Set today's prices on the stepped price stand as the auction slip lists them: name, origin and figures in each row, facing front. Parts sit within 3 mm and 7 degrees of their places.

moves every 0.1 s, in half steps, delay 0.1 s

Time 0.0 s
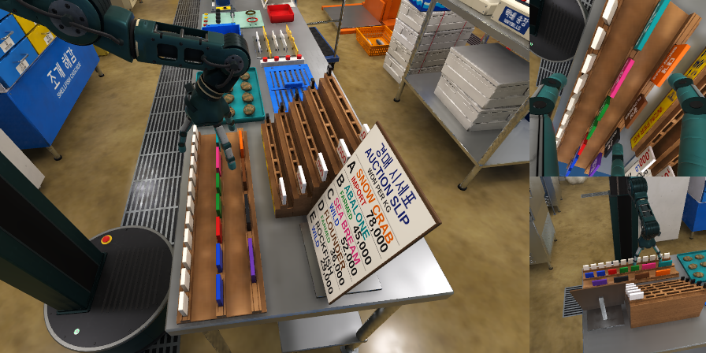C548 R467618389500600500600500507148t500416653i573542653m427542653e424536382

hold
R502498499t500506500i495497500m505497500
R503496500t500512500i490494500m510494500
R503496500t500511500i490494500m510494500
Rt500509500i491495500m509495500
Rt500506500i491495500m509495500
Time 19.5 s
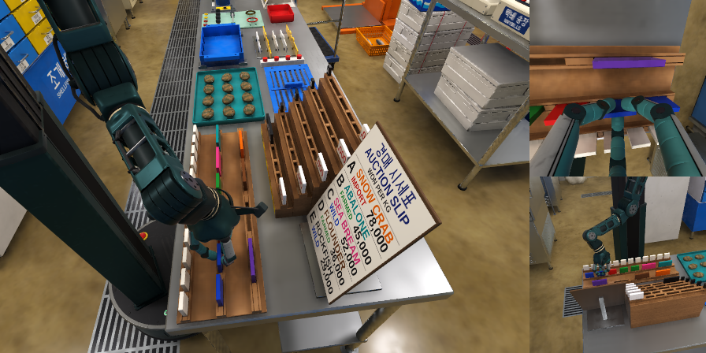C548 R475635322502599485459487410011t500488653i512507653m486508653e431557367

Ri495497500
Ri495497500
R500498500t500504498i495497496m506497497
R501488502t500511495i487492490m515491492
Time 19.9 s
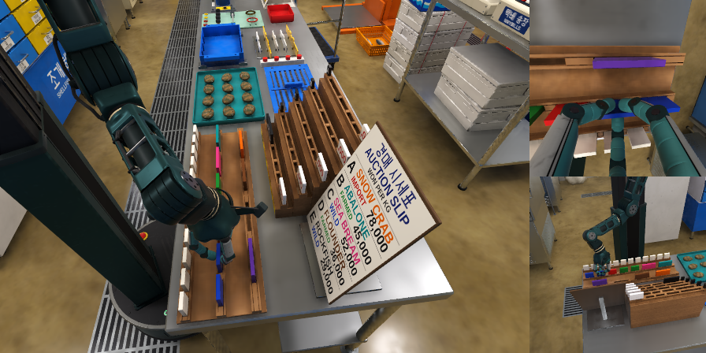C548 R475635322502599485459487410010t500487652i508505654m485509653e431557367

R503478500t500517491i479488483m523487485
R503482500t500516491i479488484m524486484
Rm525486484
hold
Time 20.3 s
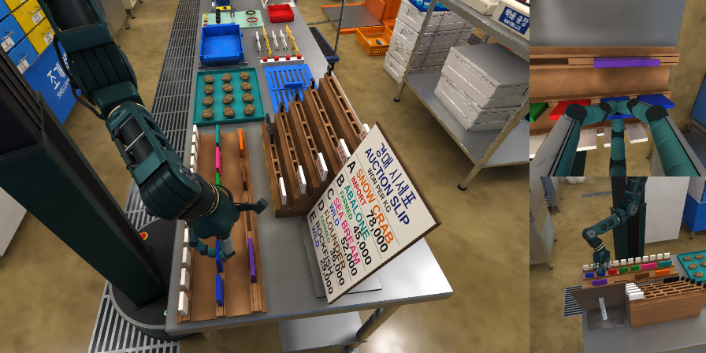C548 R475632322502599485459487410003t500493650i506503651m486508652e431558368

Rm524486484
R500498500
R501480502
R502460506
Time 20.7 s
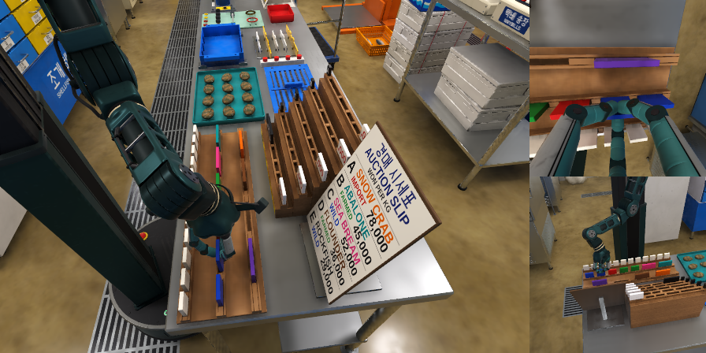C548 R475632322501599485459487410003t500493650i506503651m487508652e430558368

R506436518
R510426537501500502500
R517440567504500502500
R522464591505500504500
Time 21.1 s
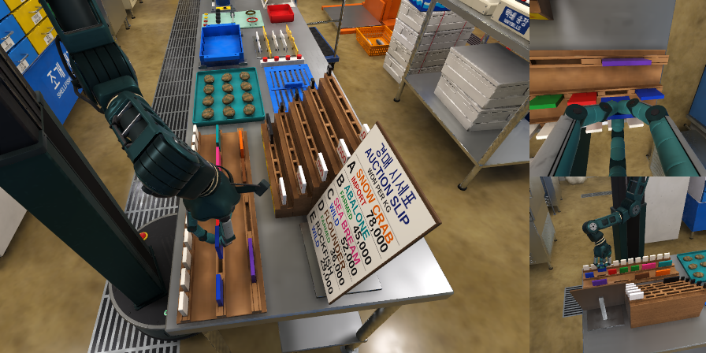C548 R477618328501599485460487410003t500493650i506503651m487508652e429560374

R524486601505500504500
R525496603507500502500
R525502606508500504500
R526504610508500504500
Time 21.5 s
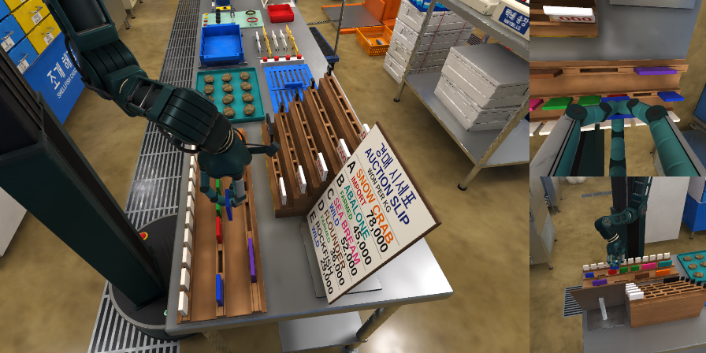C548 R482615349499599489460489409003t500493650i506503651m487508652e426563384

R527506609507500502500
R531506606508500501500
R531506606508500501500
R531504606507500502500
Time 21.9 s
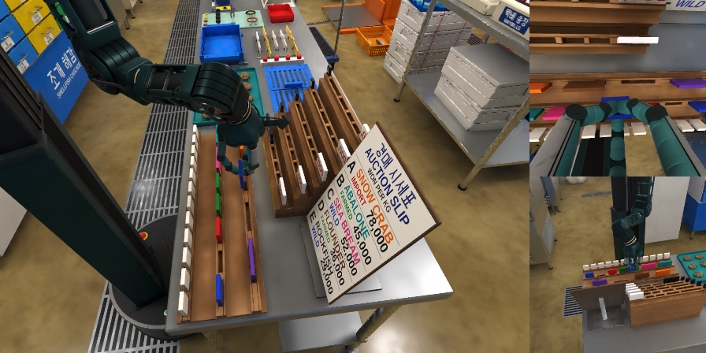C548 R488617372496600493460492409003t500493650i506503651m487508652e425564391

R534504604506500501500
R538506596506500501500
R548512576506500501500
R557516555
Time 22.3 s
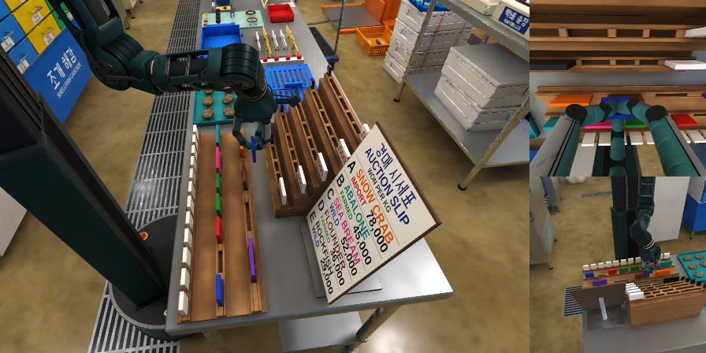C548 R495618393494600497460495408003t500493650i506503651m487508652e429563394

R560518531503500500500
R549516513
R528508502
hold
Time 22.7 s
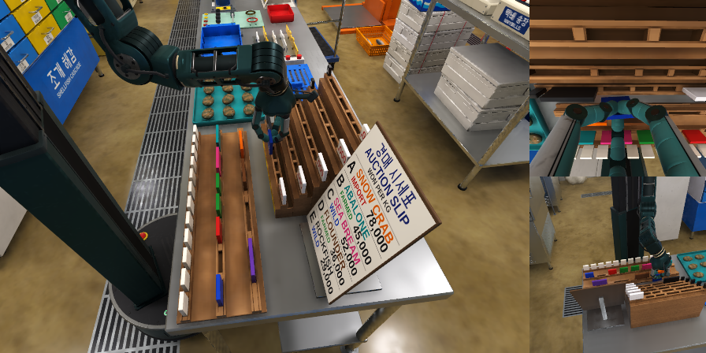C548 R506621399493600498460495408003t500493650i506503651m487508652e438561394

hold
hold
R501504502503498498500
R504510502506498495500
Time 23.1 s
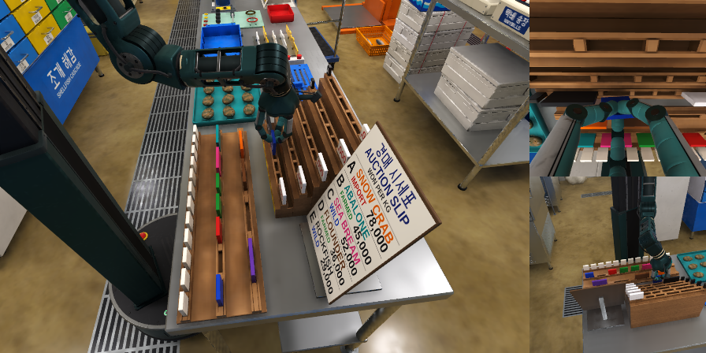C548 R506621399494600498460496408003t500493650i506503651m487508652e438561393

R504514499
R502516496
R501512492
R500506490
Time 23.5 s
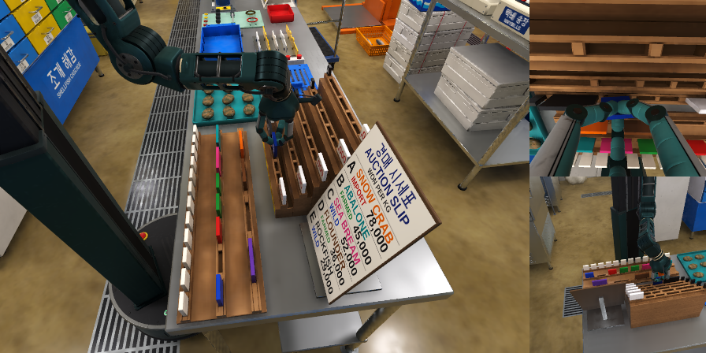C548 R507624398496600501461499408003t500493650i506503650m487508652e438561393

R500506497493498500500
R499510506484498499500
R499514513479500498500
R501514514479500495500
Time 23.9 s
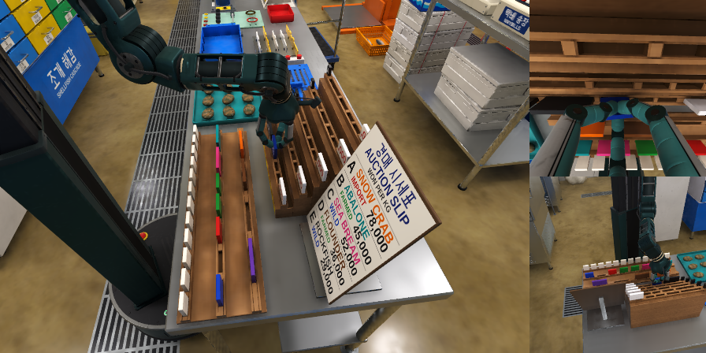C548 R507626398496600494462493408003t500493650i506503650m487508652e437561395

R500510510488500497500
hold
hold
R503500500500500500500t500513492
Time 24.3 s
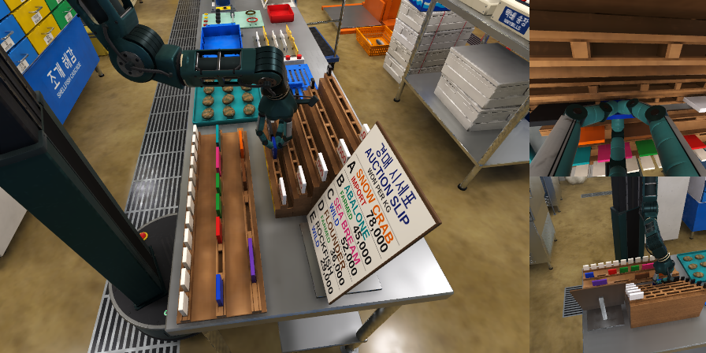C548 R507628400497599486461486409003t500493650i506503650m487508652e436561396

Rt500507495i487493490m518490489
Rt500496500i500500498m506496496
R500500500t500489502i510506501m498501500
Rt500488503i511506502m497502500
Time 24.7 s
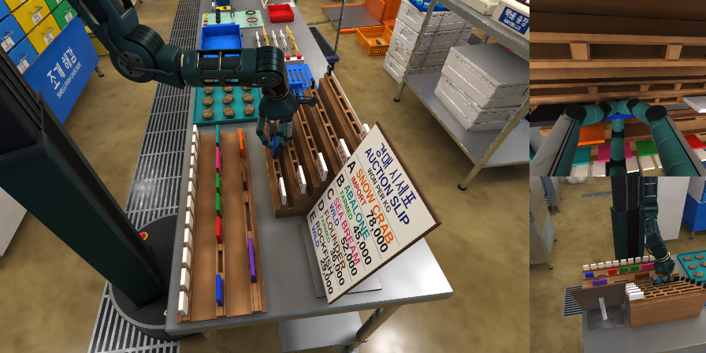C548 R507628400497599486461486409006t500491650i507504650m486508652e436561396

Rt500489503i511507503m497502501
R500498500t500491503i506503502m498501501
R500484500t500491503i502501501
R500468500
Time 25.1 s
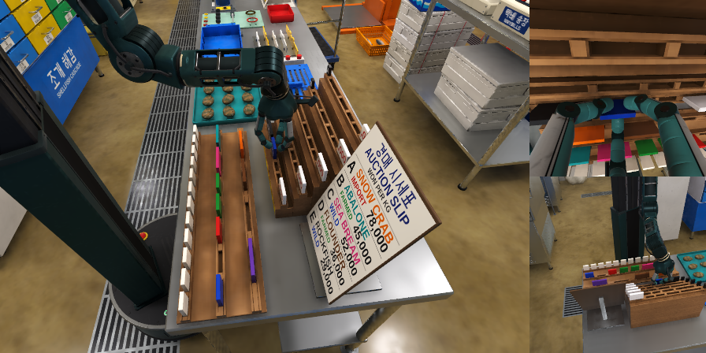C548 R507627399497599486461486409022t500482652i517510653m483510653e436562396

R493452500501500502500t500496502i499499500m501500500
R476450500504500502500t500498500i502501500m497501500
R448466500510502500500t500500499
R424490504513502501500t500501499
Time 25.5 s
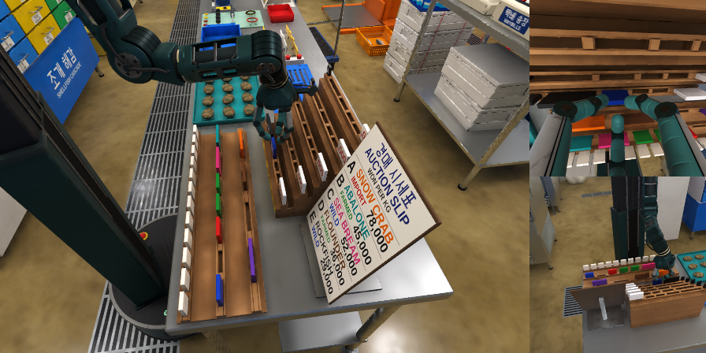C548 R504618400497599488461488409027t500476654i518510653m482510653e431563396

R405504505517500500500
R396510504520500500500
R394514503523502501500
R394516503524502502500
